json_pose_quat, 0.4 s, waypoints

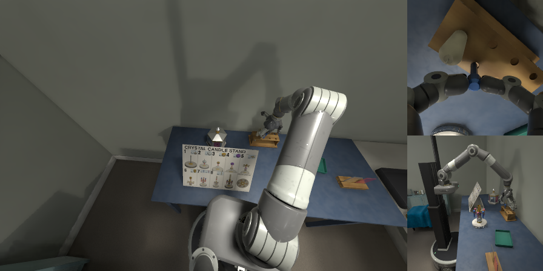R 697 -104 120, 0 0 -100, 70 -71 0, 12, tips 0 -20 157, 30 98 175, 0 16 159, -30 103 173. Base. Camera 11 175 904, 57 15 -80, 26 -97 0
{"arm": {"position": [0.697, -0.104, 0.120], "rotation": [0.001, 0.926, 0.378, 0.002], "gripper": 0.012, "thumb": [0.000, -0.020, 0.157], "index": [0.030, 0.098, 0.175], "middle": [0.000, 0.016, 0.159], "ring": [-0.030, 0.103, 0.173]}, "base": [0.000, 0.000, 0.000]}

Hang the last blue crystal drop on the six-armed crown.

{"arm": {"position": [0.671, -0.117, 0.183], "rotation": [-0.002, 0.914, 0.406, 0.002], "gripper": 0.000, "thumb": [0.000, -0.005, 0.148], "index": [0.030, 0.095, 0.176], "middle": [0.000, -0.009, 0.144], "ring": [-0.030, 0.098, 0.175]}}
